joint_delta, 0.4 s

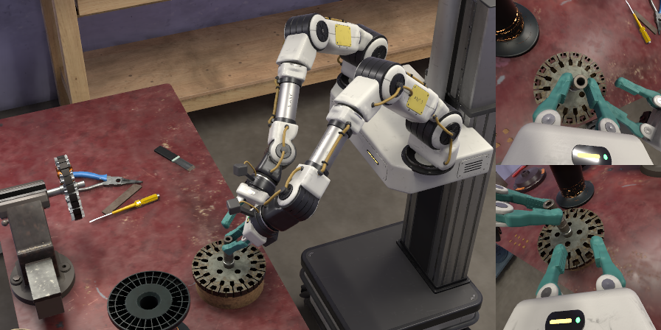R joints -20 52 30 81 -138 22 -58, 577 236 104, 74 51 -45, 56 -83 -2, 36. L joints 11 38 -18 85 -111 -50 -96, 615 303 128, 61 -36 -70, -50 -87 1, 18. Torso joints 518. Camera 1015 1470 1347, -27 -72 -63, -93 36 -1

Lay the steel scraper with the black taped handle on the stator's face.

R506444466598614622529500 L499498499502499500500482
